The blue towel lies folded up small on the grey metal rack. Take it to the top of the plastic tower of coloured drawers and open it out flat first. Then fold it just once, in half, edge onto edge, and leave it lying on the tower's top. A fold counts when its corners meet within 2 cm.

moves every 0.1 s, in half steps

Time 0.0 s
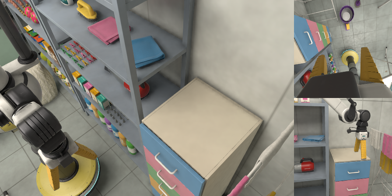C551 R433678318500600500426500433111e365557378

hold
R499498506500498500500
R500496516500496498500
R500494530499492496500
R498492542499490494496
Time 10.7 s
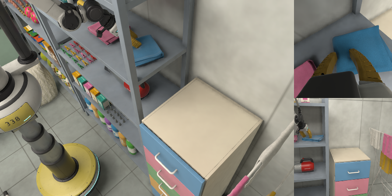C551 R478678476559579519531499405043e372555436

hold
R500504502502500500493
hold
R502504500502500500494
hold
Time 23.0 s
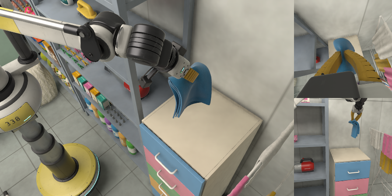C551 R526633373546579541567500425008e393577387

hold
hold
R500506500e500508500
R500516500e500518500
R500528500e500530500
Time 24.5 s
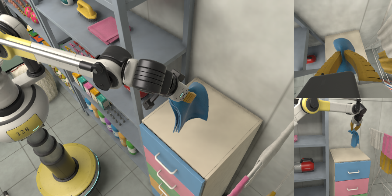C551 R527657372545579541567500426008e394599387

R500536500e498536500
R500534500e498534500
R498534500e498534502
R498534500e498536502
R500534500e500538500
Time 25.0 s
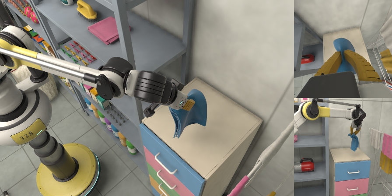C551 R526667372545579541567500426008e394608387

R500534500e500540500
R500536500e500540500
R500538500e500540500
R500538500e500540500
R500536500e500540500
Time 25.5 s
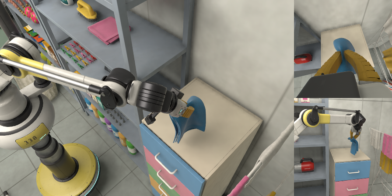C551 R526677372545579541567500426008e394618387

R500530500e500538502
R500520500e498530502
Re500516502
hold
hold
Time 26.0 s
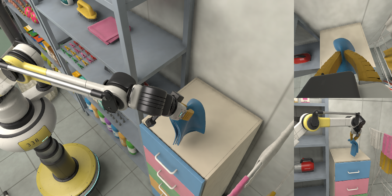C551 R526680372545579541567500426008e394625387

hold
hold
hold
hold
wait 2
R495500503
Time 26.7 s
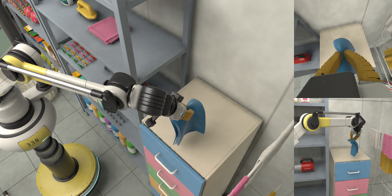C551 R526680372545579541567500426008e394624387

R493502509
R488502515
R485502520
R482502526
R478504529
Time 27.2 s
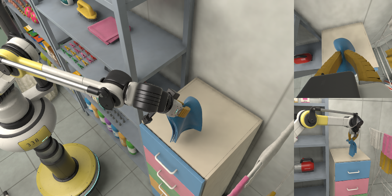C551 R524681376546579541567500425008e390619390

R478504531
R476502531
R478502531
R478502531
R477504533
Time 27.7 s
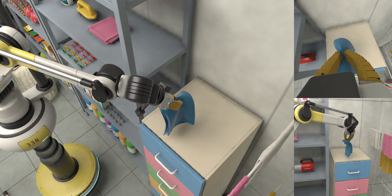C551 R517682385546579541567500425008e384612394

R478502531
R482502526
R485502520
R488504516
R490500511
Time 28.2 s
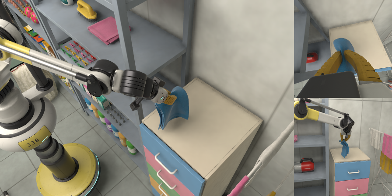C551 R513682392546579541567500425008e380607397

R495500505
hold
hold
hold
hold
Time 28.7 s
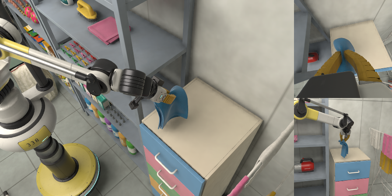C551 R512682393545579541567500426008e379607398

hold
hold
hold
hold
hold
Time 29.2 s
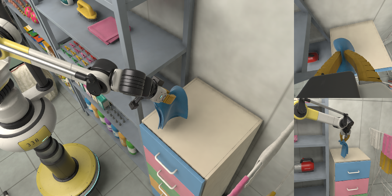C551 R512682392545579541567500426008e379607398

hold
R500498500500500498500
R500500500
R500502500
R502506498
